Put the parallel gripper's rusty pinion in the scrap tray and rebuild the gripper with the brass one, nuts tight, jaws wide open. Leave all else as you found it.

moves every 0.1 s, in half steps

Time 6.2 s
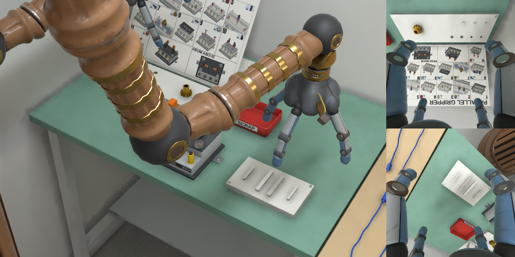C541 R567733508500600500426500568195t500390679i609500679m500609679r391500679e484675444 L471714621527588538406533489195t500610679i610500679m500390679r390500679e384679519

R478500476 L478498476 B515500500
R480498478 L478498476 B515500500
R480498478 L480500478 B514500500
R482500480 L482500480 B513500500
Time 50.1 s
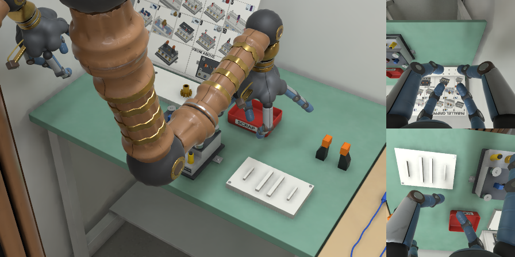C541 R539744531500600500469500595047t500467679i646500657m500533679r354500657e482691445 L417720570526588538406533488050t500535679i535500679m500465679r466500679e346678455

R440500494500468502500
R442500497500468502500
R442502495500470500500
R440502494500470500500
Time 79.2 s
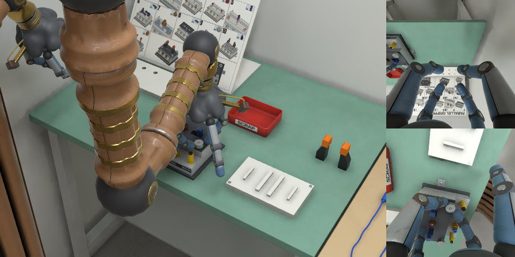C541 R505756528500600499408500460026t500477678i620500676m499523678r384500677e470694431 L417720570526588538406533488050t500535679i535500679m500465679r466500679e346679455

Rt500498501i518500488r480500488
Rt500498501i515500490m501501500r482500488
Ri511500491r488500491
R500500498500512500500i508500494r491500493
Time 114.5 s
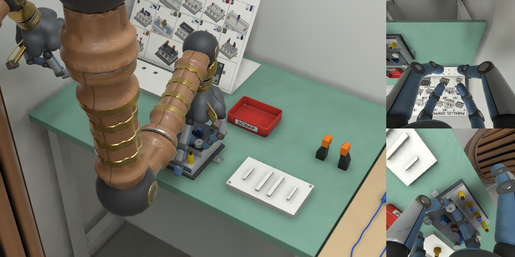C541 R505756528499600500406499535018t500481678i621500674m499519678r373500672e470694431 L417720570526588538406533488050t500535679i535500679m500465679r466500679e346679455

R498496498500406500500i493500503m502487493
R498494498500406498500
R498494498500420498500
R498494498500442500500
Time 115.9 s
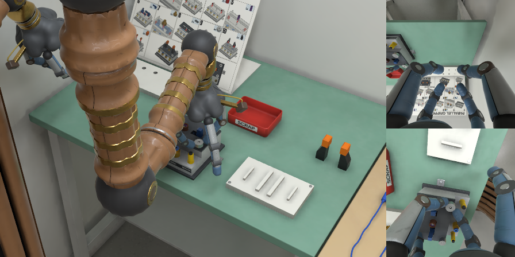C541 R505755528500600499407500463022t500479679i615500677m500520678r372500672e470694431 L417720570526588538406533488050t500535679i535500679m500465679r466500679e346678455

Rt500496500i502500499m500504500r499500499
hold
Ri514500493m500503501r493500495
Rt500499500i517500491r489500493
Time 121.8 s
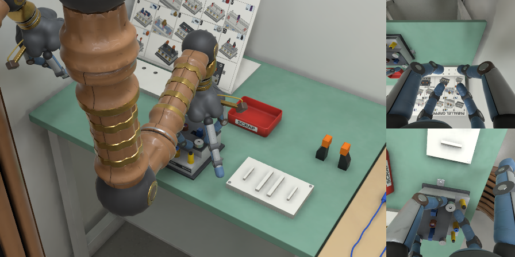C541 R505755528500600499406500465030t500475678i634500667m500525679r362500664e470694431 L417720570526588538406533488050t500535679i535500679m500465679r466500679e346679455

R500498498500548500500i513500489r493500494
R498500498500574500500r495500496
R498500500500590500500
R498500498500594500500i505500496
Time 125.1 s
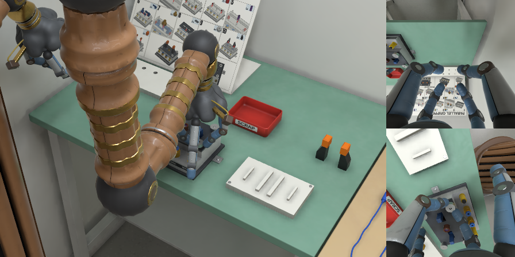C541 R505756528500600500400500508018t500481678i621500676m499519678r384500677e470695431 L417720570526588538406533488050t500535679i535500679m500465679r466500679e346679455

R498496498500422500500
R498496500500442500500
R498496500500468500500m503487493
R498496498500488500500
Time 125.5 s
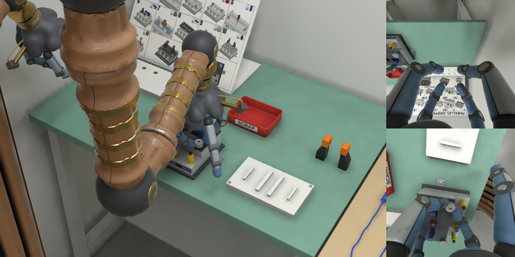C541 R505755528500600499407500463018t500481678i621500676m499519678r384500677e470694431 L417720570526588538406533488050t500535679i535500679m500465679r466500679e346679455

hold
hold
Rt500505497m501492496
Rt500501499m500499499
Rt500499500m500501500
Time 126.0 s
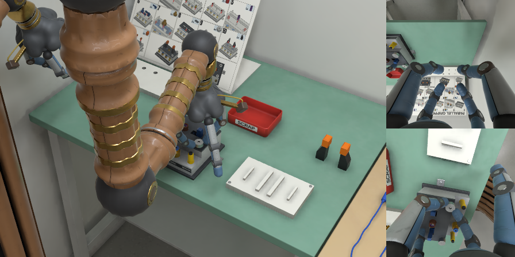C541 R505755528500600499407500462020t500480678i621500676m499519678r384500677e470694431 L417720570526588538406533488050t500535679i535500679m500465679r466500679e346678455

Rt500499500m500502500
Rt500498500m500502500
Rt500498500m500503500
Rt500497500m500503500
Ri509500494m500503500r489500494
Ri514500491r483500491
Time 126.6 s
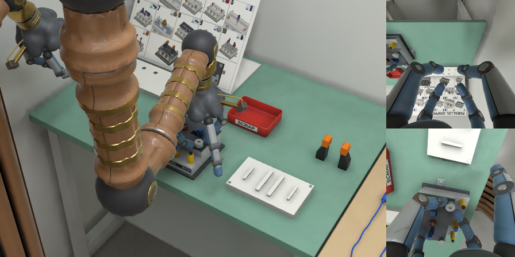C541 R504755528500600499407500462028t500475679i622500675m500523678r382500676e470694431 L417720570526588538406533488050t500535679i535500679m500465679r466500679e346679455

Rt500499500i515500490m500502501r480500488
Ri516500489r484500489
Ri512500491r487500490
R500498500500508500500i508500493r491500493
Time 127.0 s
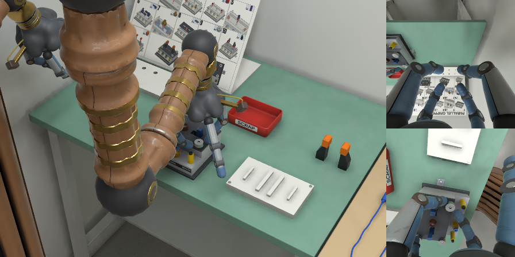C541 R504755528500600499407500462031t500475679i642500661m500525679r360500663e470694431 L417720570526588538406533488050t500535679i535500679m500465679r466500679e346679455

R500498500500526500500i504500496r494500495
R500500498500550500500i502500498
R500500498500574500500i503500497
R500500498500590500500i503500497
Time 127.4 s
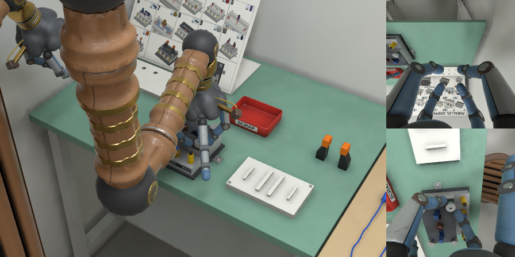C541 R505755528500600499400500498031t500475679i642500661m500525679r355500658e470694431 L417720570526588538406533488050t500535679i535500679m500465679r466500679e346679455

R498498498500594500500i505500496
R498498498500594500500i505500496
R500500498500594500500
R500500498500588500500
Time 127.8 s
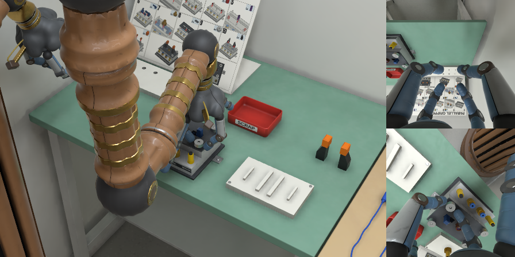C541 R505755528499600500419500558031t500475679i644500659m500525679r354500658e470694431 L417720570526588538406533488050t500535679i535500679m500465679r466500679e346679455

R498500498500568500500
R498500498500544500500
R500500498500520500500
hold
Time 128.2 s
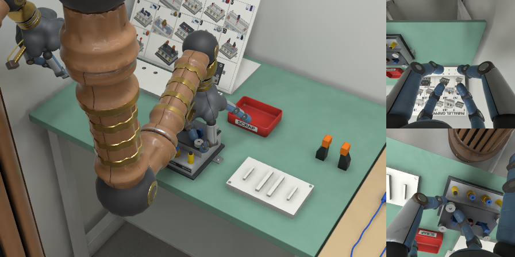C541 R505755528499600500453500588031t500475679i646500658m500525679r354500658e470694431 L417720570526588538406533488050t500535679i535500679m500465679r466500679e346679455

hold
Rt500501500m500498500
Rt500505500m500495500
hold
Rt500505500m500495500
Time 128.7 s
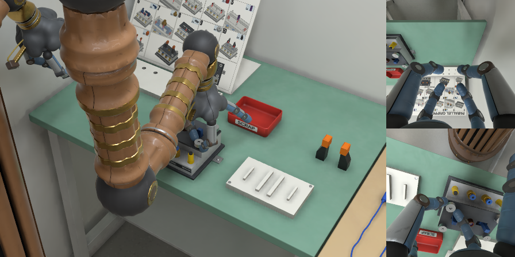C541 R505756528499600500453500588025t500477679i646500658m500523679r354500658e470694431 L417720570526588538406533488050t500535679i535500679m500465679r466500679e346679455

Rt500501500m500498499
Rt500504498i498500502m500493496r502500502
Rt500508495i494500505m500487493r507500506
Rt500509495i492500506m501485492r508500506
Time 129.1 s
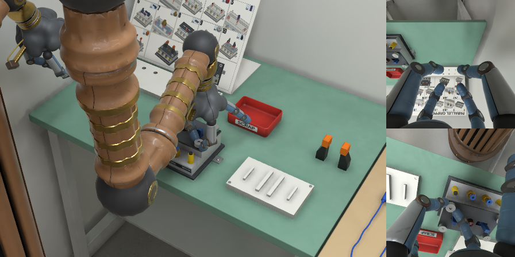C541 R505756528499600500453500588020t500480678i644500659m499520678r357500660e470694431 L417720570526588538406533488050t500535679i535500679m500465679r466500679e346679455

Ri492500506r508500506
Ri492500506r508500506
Ri492500506r508500505
Ri492500505r508500505
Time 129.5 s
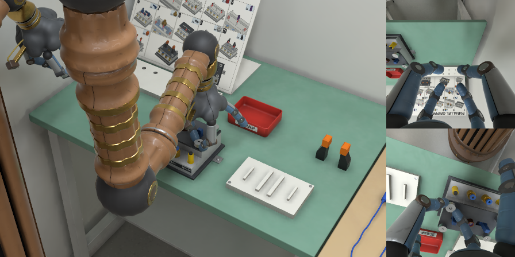C541 R505756528499600500453500588019t500481678i632500668m499519678r369500668e470694431 L417720570526588538406533488050t500535679i535500679m500465679r466500679e346679455

Ri492500505r508500505
R498498498500484500500i492500505r508500505
R498498498500464500500i492500505r509500505
R500498500502438500500i492500504r509500504
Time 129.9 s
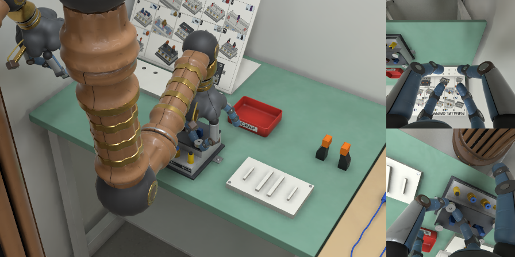C541 R505756528499600500437500577019t500481678i623500674m499519678r379500674e470694431 L417720570526588538406533488050t500535679i535500679m500465679r466500679e346678455

R500496500502416500500i495500502r507500504
R498496498500406500500
R500496498500406500500t500509495i496500501m500487493
R500496498500406500500
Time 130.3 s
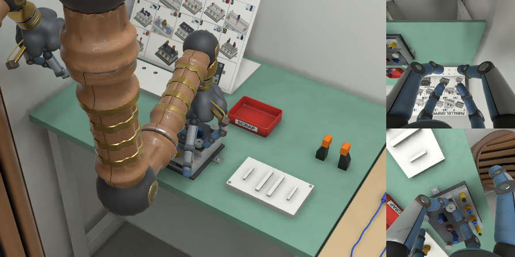C541 R505756528499600499402499517019t500481678i617500676m499519678r384500677e470694431 L417720570526588538406533488050t500535679i535500679m500465679r466500679e346679455

R500496498500406498500
R500496498502420498500
R500496498502442500500
R500496498500468500500
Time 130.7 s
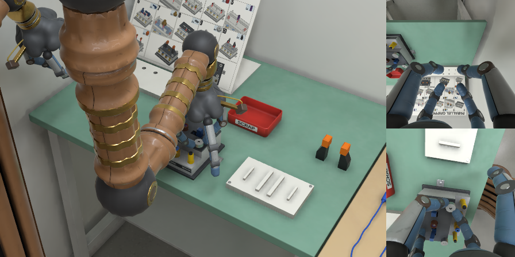C541 R505755528500600500407500464019t500481678i615500677m499519678r384500677e470694431 L417720570526588538406533488050t500535679i535500679m500465679r466500679e346679455

hold
Rt500507496m502488494
Rt500504498m502493496r501500500
Rt500503499i501500500m502495498r500500499
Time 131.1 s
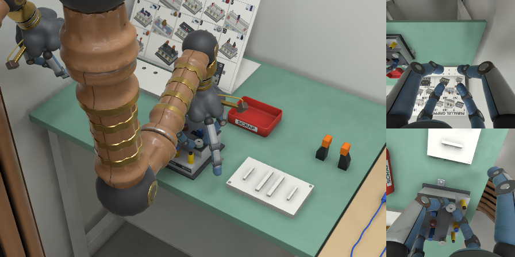C541 R505755528500600499407500463020t500481678i615500677m499520679r385500677e470694431 L417720570526588538406533488050t500535679i535500679m500465679r466500679e346679455

R500494498i504500499m501494497r497500498
R498494498i506500498r494500497
R498494498i505500498r494500497
Rt500504498i504500498m501492496
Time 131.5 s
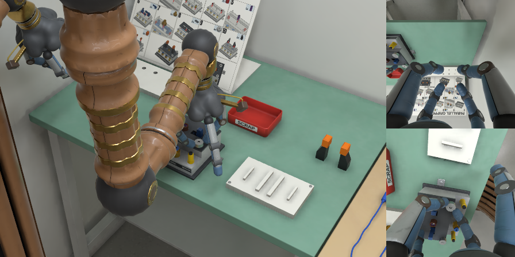C541 R505755528500600500407500463020t500480679i621500675m500520679r379500674e470694431 L417720570526588538406533488050t500535679i535500679m500465679r466500679e346679455

Rt500506497i501500499m501491496r499500500
Rt500507497i498500501m501489495r502500501
R500496498t500508496i496500502m501488494r504500502
Rt500509495i496500502m501487493r504500502
Rt500509495i496500502m501485492r503500502
Rr503500501
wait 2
Rt500505497m500491495
Rt500501499m500498499r499500500
Rt500499500m500501500
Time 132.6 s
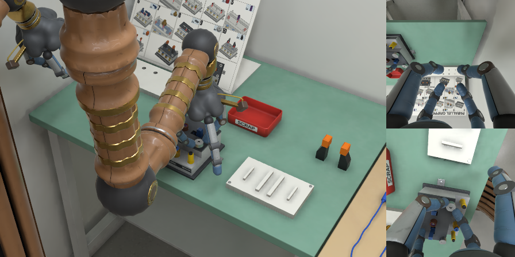C541 R505755528500600499407500463019t500481678i616500677m499520679r385500677e470694431 L417720570526588538406533488050t500535679i535500679m500465679r466500679e346678455

Rt500499500m500501500
Rt500498500m500502500
R498498498t500497500m500502500
Rt500493500i510500495m500507499r490500495
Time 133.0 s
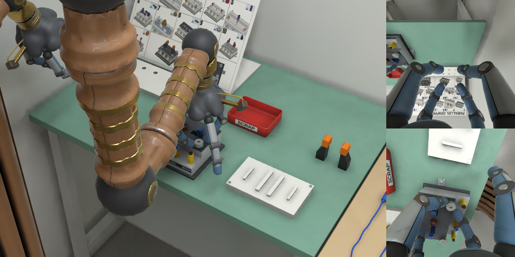C541 R505754528500600500407500463026t500477679i616500677m499523679r383500677e470694431 L417720570526588538406533488050t500535679i535500679m500465679r466500679e346678455

Rt500493500i517500491m500507499r481500489
Ri519500489r481500488
Rt500497500i516500489r484500489
Ri512500491r488500491
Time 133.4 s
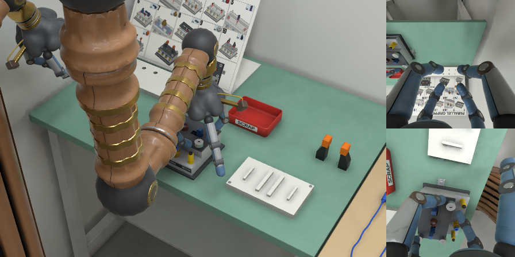C541 R505754528500600500407500463039t500471679i638500665m499529678r362500663e470694431 L417720570526588538406533488050t500535679i535500679m500465679r466500679e346679455

Ri509500492r492500494
R500498498i506500495r495500496
R500492498i503500497
R500482498i505500496r498500498
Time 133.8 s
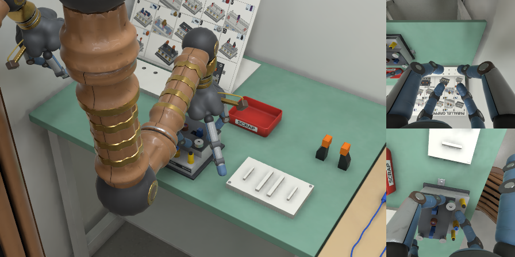C541 R505753528500600499407500463039t500470679i644500660m499529678r355500658e470694431 L417720570526588538406533488050t500535679i535500679m500465679r466500679e346679455

R500474498i503500497
R500470498
R498470498
R498476498
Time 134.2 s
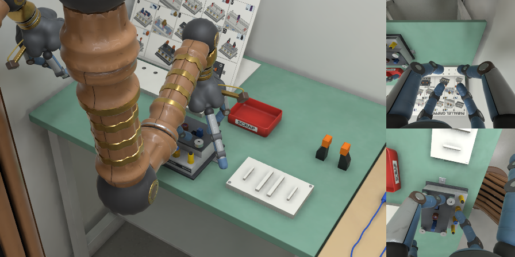C541 R505747528500600500407500463039t500470679i646500657m499529678r354500657e470694432 L417720570526588538406533488050t500535679i535500679m500465679r466500679e346679455

R498488498
hold
hold
Rt500498501i499500501m501503501r501500501
Rt500482506i492500507m501519506r508500507
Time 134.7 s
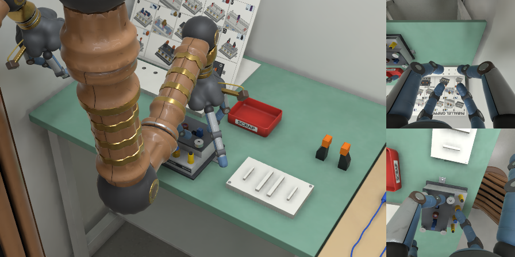C541 R505746528500600500407500463043t500469679i646500658m500531679r355500658e470694432 L417720570526588538406533488050t500535679i535500679m500465679r466500679e346679455

Rt500458507i480500514m500546507r520500514
Rt500439502i470500518m500566501r530500518
Rt500444496i472500515m500561495r528500515
Rt500462493m500539493
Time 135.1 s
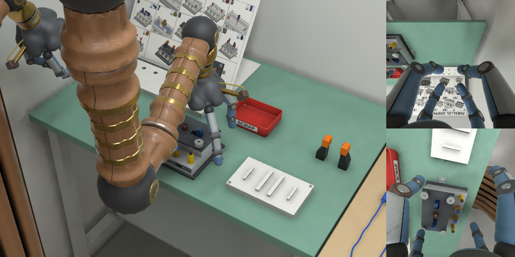C541 R505746528500600499407500463178t500402683i615500677m500600682r385500677e470694432 L417720570526588538406533488050t500535679i535500679m500465679r466500679e346679455

Rt500481495
hold
hold
Rt500500499i499500500
